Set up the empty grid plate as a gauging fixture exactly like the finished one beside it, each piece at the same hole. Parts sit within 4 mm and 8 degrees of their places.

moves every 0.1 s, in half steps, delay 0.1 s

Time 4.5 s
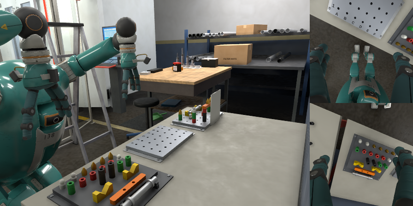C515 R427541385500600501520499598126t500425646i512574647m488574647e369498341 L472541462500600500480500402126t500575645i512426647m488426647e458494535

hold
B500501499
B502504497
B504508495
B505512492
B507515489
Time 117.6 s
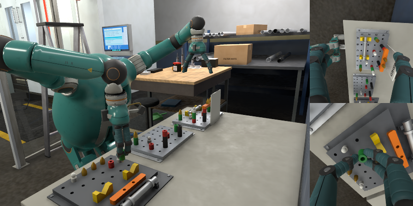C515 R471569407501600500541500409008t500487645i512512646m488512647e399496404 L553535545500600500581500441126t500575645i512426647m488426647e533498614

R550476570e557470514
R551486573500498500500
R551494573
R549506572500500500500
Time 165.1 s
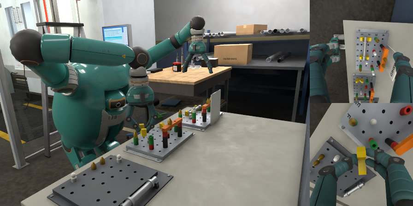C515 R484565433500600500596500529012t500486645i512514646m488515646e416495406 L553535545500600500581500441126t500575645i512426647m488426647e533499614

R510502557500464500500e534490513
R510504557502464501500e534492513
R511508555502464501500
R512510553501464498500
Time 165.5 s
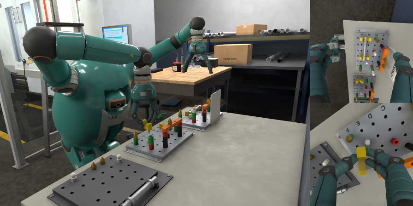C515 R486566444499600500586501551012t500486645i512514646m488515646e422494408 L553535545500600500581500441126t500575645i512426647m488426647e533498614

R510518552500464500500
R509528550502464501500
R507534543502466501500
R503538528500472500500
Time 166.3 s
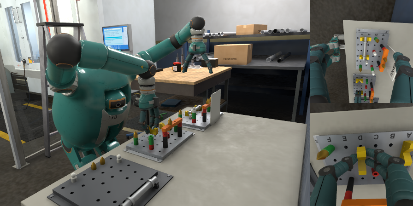C515 R489579458500600500558500581012t500486645i512514647m488514646e435499410 L553535545500600500581500441126t500575645i512426647m488426647e533498614

Re503498503
R500500500
hold
hold
R498504499503500497500
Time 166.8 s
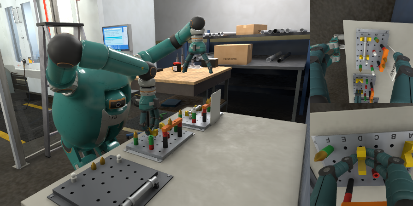C515 R489580458500600500558500581012t500486645i512514647m488514646e436499411 L553535545500600500581500441126t500575645i512426647m488426647e533498614

R495508498504498495500
R496508498
R498506499
R500506500
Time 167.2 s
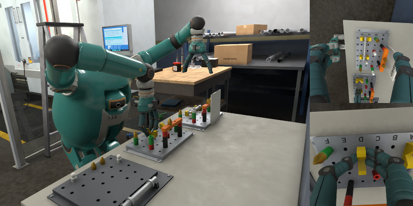C515 R488581457502600502558497582012t500486645i512514647m488514646e434500409 L553535545500600500581500441126t500575645i512426647m488426647e533498614

R500506500
R500508500
R500510500
R500508500
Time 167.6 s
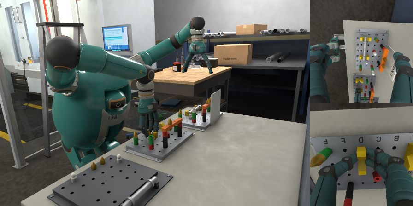C515 R488583457502600502558497582012t500486645i512514647m488514646e434500409 L553535545500600500581500441126t500575645i512426647m488426647e533498614

R500506500
R500504500
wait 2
Rt500504499i500496499m500497499
Rt500501500i500499500m500499500
Rt500498500i500502500m500501500
Rt500497500i500503500m500503500
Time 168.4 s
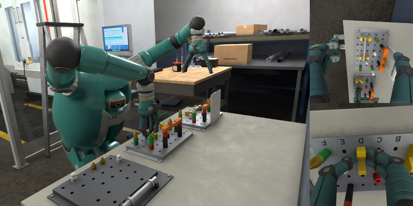C515 R488584457502600502558497582013t500485646i512515647m488515646e435501409 L553535545500600500581500441126t500575645i512426647m488426647e533498614

R500502500t500496500i500504500m500504500
Rt500497500
Rt500497500m500501500
hold
Rt500498500
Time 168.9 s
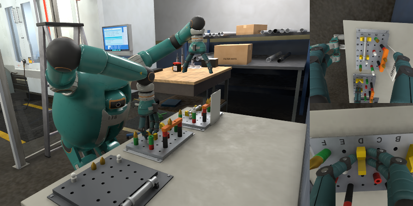C515 R488584457502600502558497582020t500482645i512519647m488519646e435501409 L553535545500600500581500441126t500575645i512426647m488426647e533498614

Rt500498500
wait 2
R500484500
R499466497500502500500
R493446490500510500500
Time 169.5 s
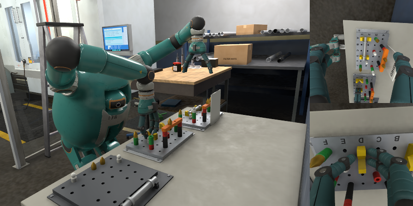C515 R488581457502600502558497582022t500480645i512519647m488519646e435501409 L553535545500600500581500441126t500575645i512426647m488426647e533499614

R485434480500520500500
R469438462500528500500e437470490
R451454443501530503500i500499499e420480484
R443470431501530503500t500503500i500496499m500498500
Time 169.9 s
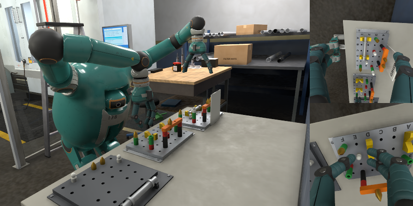C515 R483569451502600502570497571022t500480645i512519647m488519646e425495408 L553535545500600500581500441126t500575645i512426647m488426647e532498614

R440484428499532502500t500502500i500498500m500499500
R439496425499532502500t500502499i500498499m500498499
R439506425499532502500t500500501i500501500m500500501
R438514427498532504500m500500501
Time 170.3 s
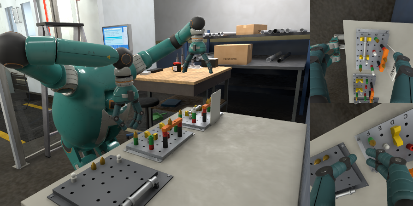C515 R470566435502600502585498552018t500482645i512516646m488517646e404497404 L553535545500600500581500441126t500575645i512426647m488426647e533498614

R440520428498530504500t500500501
R441528430497530501500
R446536435497530501500
R457546448499528502500m500500499
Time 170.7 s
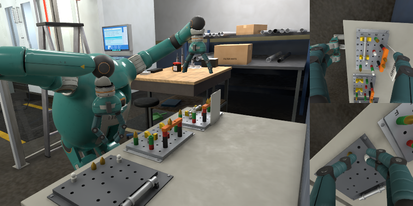C515 R456571419501600501595499530019t500482646i512517646m488517647e386503403 L553535545500600500581500441126t500575645i512426647m488426647e533498614

R470550465499524502500
R484538482497514501500
R494524493
R500512500
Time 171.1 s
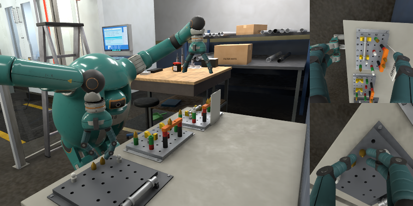C515 R451581413500600500599500516018t500482646i512517646m488517646e378507404 L553535545500600500581500441126t500575645i512426647m488426647e533498614

R502504501500500500500
hold
hold
R500508500
R500516500
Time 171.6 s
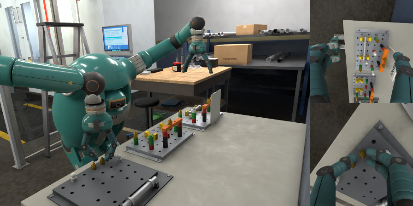C515 R451581413500600500599500516019t500482646i512517646m488517646e379507404 L553535545500600500581500441126t500575645i512426647m488426647e533498614

R500512500
R500506500
hold
R499502502
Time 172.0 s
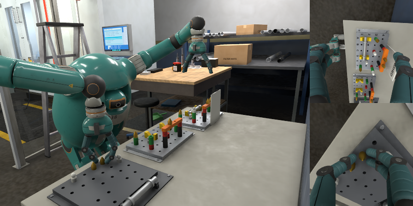C515 R451584413500600500599500516019t500482646i512517646m488517646e379507404 L553535545500600500581500441126t500575645i512426647m488426647e533498614

Rt500505499i500497500m500497500
Rt500506499i500496500m500496500
Rt500506500
Rt500505500i500496500m500496500
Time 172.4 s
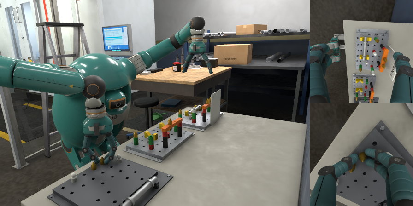C515 R451584413500600500599500516012t500486645i512515646m488515646e379507404 L553535545500600500581500441126t500575645i512426647m488426647e533498614

Rt500499500i500496500m500496500
Rt500499500i500496500m500501500
Ri500496500m500501500
Ri500495500
Rt500504498i500499499m500497499
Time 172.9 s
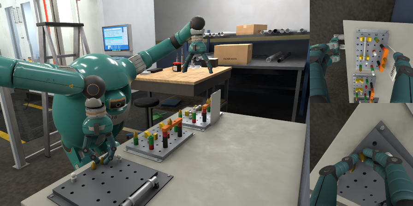C515 R451584413500600500599500516009t500486646i512511647m488514647e379507404 L553535545500600500581500441126t500575645i512426647m488426647e533498614

Rt500506498i500499499m500495499
Rt500505498i500500499m500496499
Ri500498499m500496499
Rt500504498m500495498
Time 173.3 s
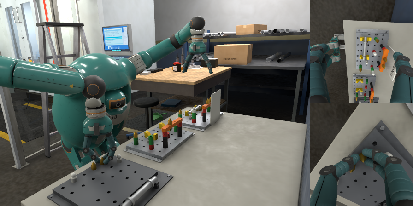C515 R451584413500600500599500516007t500488645i512510646m488514647e379507404 L553535545500600500581500441126t500575645i512426647m488426647e533498614

Rt500505498i500497499
Rm500494498
R500498500
R500484500
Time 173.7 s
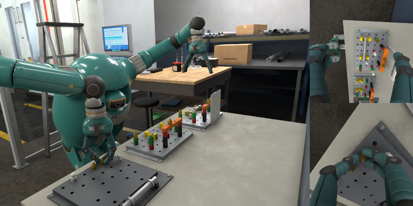C515 R451584413500600500599500516006t500488645i512509646m488513647e379507404 L553535545500600500581500441126t500575645i512426647m488426647e533498614

R502466501500502500500
R511446505500510500500e505484504
R523432512500518500500e516476503
R545428526500524500500
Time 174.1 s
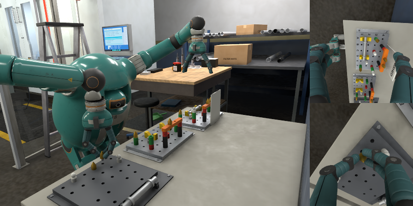C515 R451577413500600500599500513006t500488645i512509646m488513647e379505404 L553535545500600500581500441126t500575645i512426647m488426647e533498614

R562436538500526500500
R572446545500526500500
R579454550500528500500
R581462553500528500500
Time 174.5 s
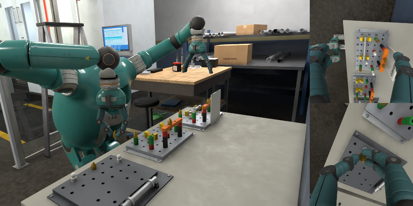C515 R464563421500600500600500494006t500488645i512509646m488513647e392499404 L553535545500600500581500441126t500575645i512426647m488426647e533498614

R583468554500526500500e593464517
R584474552501526498500e592466525
R586480553501528498500e592472529
R585486555501528498500
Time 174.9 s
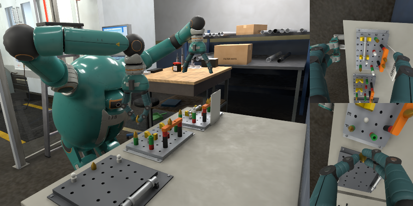C515 R482555432499600500596501474006t500488645i512509646m488513647e413491407 L553535545500600500581500441126t500575645i512426647m488426647e533498614

R587490556499526497500
R588500554498526499500
R584506552500526500500e586494549
R568520543501524498500m500494498
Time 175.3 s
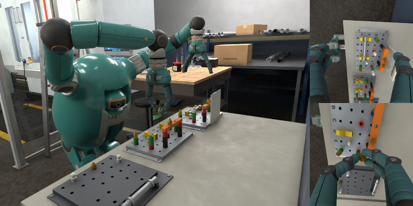C515 R502553444499600500589501454006t500488645i512509646m488513647e434488415 L553535545500600500581500441126t500575645i512426647m488426647e533498614

R549530533499518497500t500506498i500497499m500493498
R524530515499510497500i500496498m500492497
R507522503t500504499i500498499m500494498
R500512500
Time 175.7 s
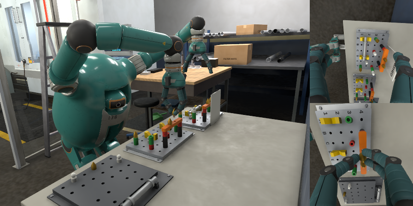C515 R513559452500600500581500442006t500488645i512509646m488513647e446490422 L553535545500600500581500441126t500575645i512426647m488426647e533498614

hold
Rt500505498
hold
hold
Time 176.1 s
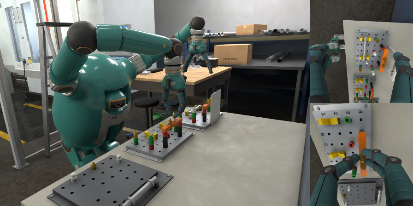C515 R513560452500600500581500442006t500488645i512509646m488513647e446490422 L553535545500600500581500441126t500575645i512426647m488426647e533498614

R500504500
R500508500497500501500
R500510500
R500510500
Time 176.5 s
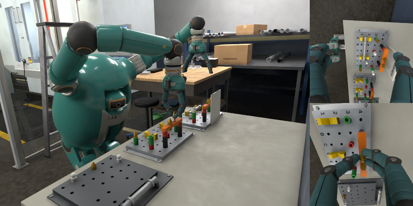C515 R513561451500600499581500442006t500488645i512509646m488513647e447491422 L553535545500600500581500441126t500575645i512426647m488426647e533498614

R500512500
R500512500
R500510500
R500508500
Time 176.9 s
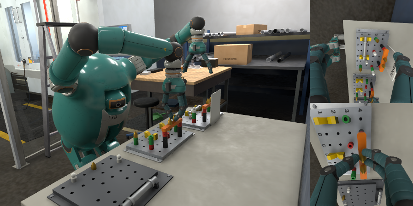C515 R513564451499600499581500442006t500488645i512509646m488513647e447492421 L553535545500600500581500441126t500575645i512426647m488426647e533498614

hold
hold
Rt500504499i500499500m500495498
Rt500501500m500498500
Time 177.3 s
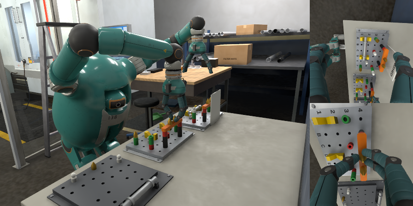C515 R513564451500600499581500442006t500488645i512509646m488513647e447492421 L553535545500600500581500441126t500575645i512426647m488426647e533498614

Rt500499500i500501500m500501500
Rt500498500i500502500m500502500
R500502500t500497500i500504500m500504500
Rt500496500i500505500m500504500
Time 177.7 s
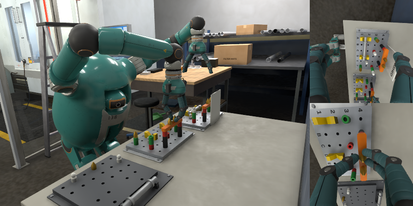C515 R513564451500600499581500442008t500486646i512510646m488514647e447492421 L553535545500600500581500441126t500575645i512426647m488426647e533498614

hold
Ri500503500m500501500
Rt500499500i500503501
Rt500499500
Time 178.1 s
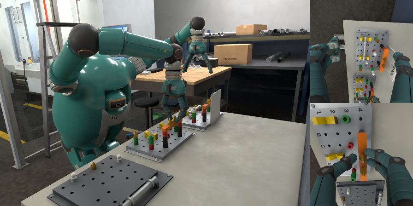C515 R513565451500600499581500442017t500482646i512516646m488518647e447492421 L553535545500600500581500441126t500575645i512426647m488426647e533498614

hold
Ri500501500
Ri500501500
R500496500
R500484500
R498468495
R491460472e478482495
